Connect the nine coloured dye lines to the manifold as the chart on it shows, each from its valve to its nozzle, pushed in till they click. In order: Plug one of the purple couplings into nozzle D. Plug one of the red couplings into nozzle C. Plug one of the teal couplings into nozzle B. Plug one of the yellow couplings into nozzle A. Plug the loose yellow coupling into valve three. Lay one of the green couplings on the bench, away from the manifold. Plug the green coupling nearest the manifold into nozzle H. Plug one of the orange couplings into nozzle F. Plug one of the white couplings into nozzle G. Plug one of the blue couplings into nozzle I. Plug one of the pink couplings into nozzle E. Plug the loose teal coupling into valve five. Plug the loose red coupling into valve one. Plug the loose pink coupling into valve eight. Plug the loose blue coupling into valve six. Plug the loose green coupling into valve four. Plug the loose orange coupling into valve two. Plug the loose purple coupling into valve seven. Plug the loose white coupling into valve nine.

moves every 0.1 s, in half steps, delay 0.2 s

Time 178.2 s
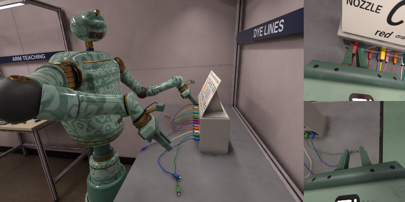C516 R511582379563578500502499400030e432516327 L575594533559579486476500403013e475571560

hold
hold
hold
R502498517 L493484502
R508498543 L480460507498498499500
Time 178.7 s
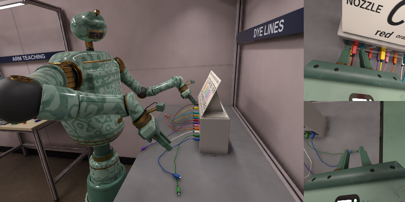C516 R511582379563578500502499400030e432516327 L575594533559579486476500403030e475571560

R513498572502500501500 L470452517498488499500
R518498596 L468458526500474500500
R518498593500500503500e594500548 L472472531500464500500
R515500574e575496543 L478482533500462500500
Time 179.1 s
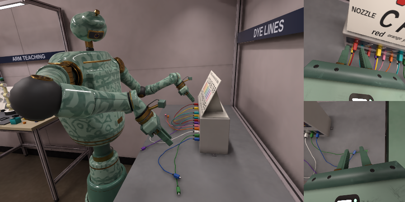C516 R515582395562578501502499400030e445517333 L569585537561579493488500401030e473570563

R509498544 L478488533500460500500
R501498518 L479490532500460500500
L477490530500460500500
L477488530500460500500
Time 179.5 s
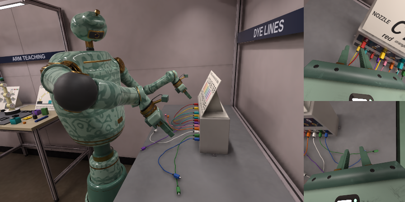C516 R516582403561579500501499400030e456517339 L565583543561579508513499401030e471572563

R500500500 L479490532502460501500
L479490532502460501500
L476490532500460500500
L476488532500460500500
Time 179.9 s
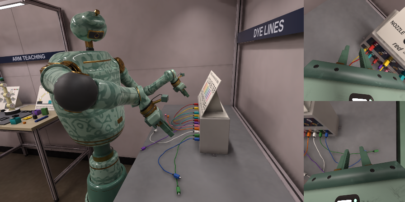C516 R516582403561579501502499400030e456517339 L560581550555579527544500410030e471574559

L476488532500460500500
L476490529502460501500
L476490529502460501500
L476490529500460500500
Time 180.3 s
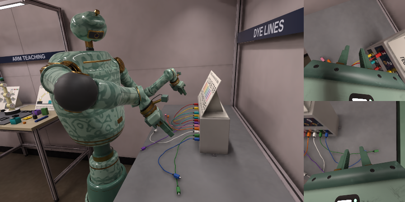C516 R516582403561579501502499400030e456517339 L555579556547579539565499424030e473577551

L478490526500464500500
L483492520500472500500
L489496512502484501500
hold
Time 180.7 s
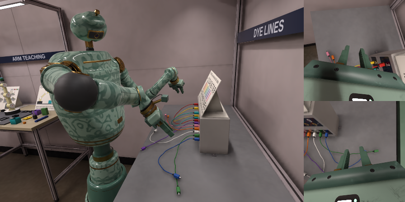C516 R516582403561579501502499400030e456517339 L551577562535579550583499444030e476580542

hold
hold
B500496500
B501485500
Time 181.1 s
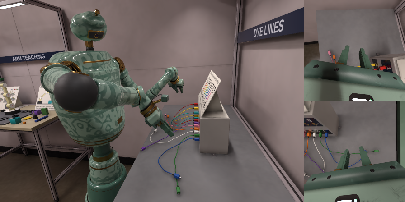C516 R516582403561579501502499400030e456517339 L551577562534579551583500445030e477580541

B501472500
R499500492503500500500 B502461501
B502454501
B502454501
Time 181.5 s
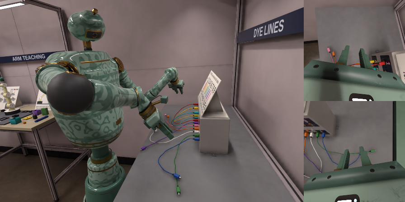C516 R514582393561579501502500400030e454517329 L549577552534579551583500445030e474580531

B501458501
L499500504 B501468501
B501481500
hold
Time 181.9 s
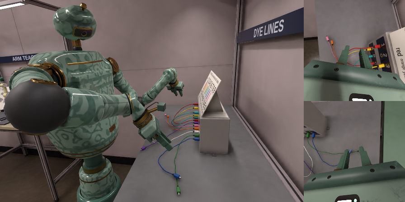C516 R511582375562579502502501400030e450517312 L544576534534579551584500445030e471580515

hold
hold
hold
R498500496
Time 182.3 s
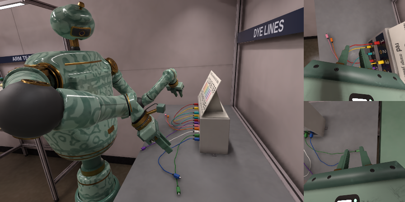C516 R511582375561579501502500400030e450517311 L545577534534579551583500445030e471580513

hold
hold
L488518519500492500500
L475536536500484500500
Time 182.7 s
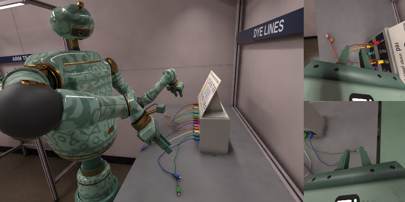C516 R511582375562579501502500400030e450517311 L544577534534579551584500445030e471580513

L465554554500478500500
L458564566500472500500
L455570571500470500500e448506543
L455570571500470500500e449502542
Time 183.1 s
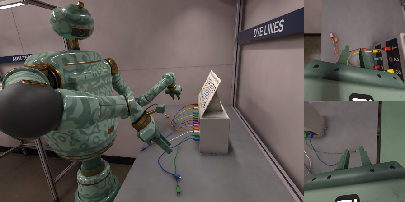C516 R511582375562579501502500400030e450517311 L537589546524579556592500461030e463582519

L455570571500470500500e454500535
L454570568500470500500e461498528
L453570570500468500500
L455566566501470498500
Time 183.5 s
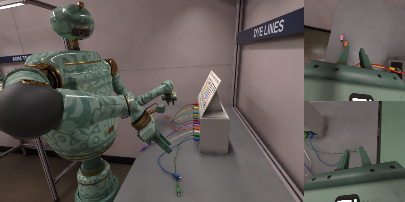C516 R511582375562579501502500400030e450517311 L529603559513579560598500479030e453582526

L464554555501476498500
L473540540500484500500
L484520521500492500500
hold
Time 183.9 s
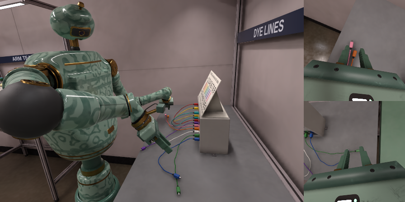C516 R511582375562579501502500400030e450517311 L521615571502579561600500498030e449581530

L500498500500500500500
hold
L500502500500500500494
L498514503
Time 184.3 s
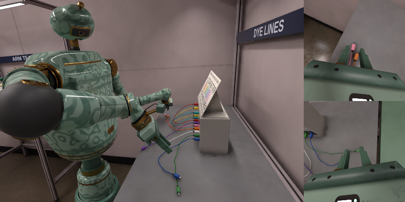C516 R511582375562579501502500400030e450517311 L520615572501579561600500499030e449581530

L497530508
L496544512e496492515
L496552515e498490516
L499544512500500500500e502494511
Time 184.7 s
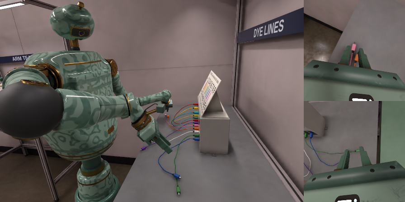C516 R511582375562579501502500400030e450517311 L520621573501579562600500499024e448580531

L500530507500500500500e502496507
L499514502
hold
hold
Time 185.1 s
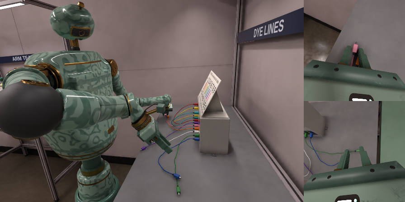C516 R511582375562579501502500400030e450517311 L520628575500579562600500499024e448579533

hold
L500500500500500500476
hold
hold
hold
